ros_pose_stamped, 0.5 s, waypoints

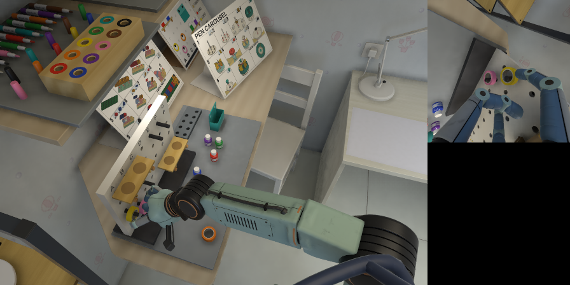R 536 62 156, 63 15 -76, 74 17 65, 58, tips 0 29 102, 36 21 147, -35 20 147. Camera 155 264 938, 36 -51 -78, -84 -53 -4
pose: {position: {x: 0.5356, y: 0.0621, z: 0.1559}, orientation: {x: 0.585, y: 0.733, z: 0.271, w: 0.214}}
gripper: {position: 0.0580}
thumb: {thumb_x: 0.0000, thumb_y: 0.0287, thumb_z: 0.1022}
index: {index_x: 0.0359, index_y: 0.0207, index_z: 0.1466}
middle: {middle_x: -0.0354, middle_y: 0.0204, middle_z: 0.1470}

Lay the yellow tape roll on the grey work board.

pose: {position: {x: 0.5713, y: 0.0745, z: 0.1329}, orientation: {x: 0.576, y: 0.722, z: 0.301, w: 0.237}}
gripper: {position: 0.0590}
index: {index_x: 0.0360, index_y: 0.0208, index_z: 0.1466}
middle: {middle_x: -0.0355, middle_y: 0.0205, middle_z: 0.1469}
